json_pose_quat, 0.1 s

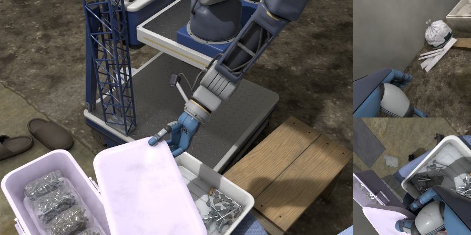R 322 -564 646, -22 -98 4, 4 -5 -100, 5, tips 14 16 104, 17 33 102, 4 34 102, -9 35 100. L 656 249 794, 0 0 -100, -100 0 0, 81, tips 13 10 103, 18 -89 104, 3 -89 105, -11 -90 102. Camera 700 -986 1321, -42 56 -71, 80 60 0
{"right": {"position": [0.322, -0.564, 0.646], "rotation": [0.061, -0.094, -0.685, 0.720], "gripper": 0.005, "thumb": [0.014, 0.016, 0.104], "index": [0.017, 0.033, 0.102], "middle": [0.004, 0.034, 0.102], "ring": [-0.009, 0.035, 0.100]}, "left": {"position": [0.656, 0.249, 0.794], "rotation": [0.001, 0.707, -0.708, -0.001], "gripper": 0.081, "thumb": [0.013, 0.010, 0.103], "index": [0.018, -0.089, 0.104], "middle": [0.003, -0.089, 0.105], "ring": [-0.011, -0.090, 0.102]}}

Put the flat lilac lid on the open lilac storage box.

{"right": {"position": [0.278, -0.595, 0.651], "rotation": [0.064, -0.096, -0.685, 0.719], "gripper": 0.000, "thumb": [0.017, 0.051, 0.091], "index": [0.014, 0.017, 0.091], "middle": [0.006, 0.023, 0.093], "ring": [-0.009, 0.035, 0.099]}, "left": {"rotation": [0.000, 0.707, -0.707, 0.000]}}
